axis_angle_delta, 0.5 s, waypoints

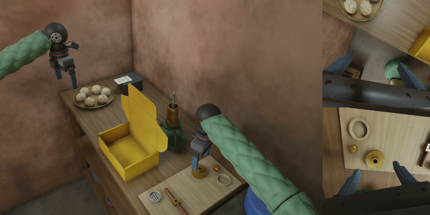R 799 -14 89, -1 -1 -100, -100 -9 1, 80. L 641 602 248, 0 0 -100, 0 -100 0, 110. Base. Camera 208 -313 804, 61 52 -59, 66 -75 3

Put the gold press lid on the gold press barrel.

right position: 0.3 -0.3 -5.9; rotation: 0.97 -0.24 0.00 0.4; gripper: 7.5
left position: 0.0 0.0 0.0
base: 0.0 0.0 0.0
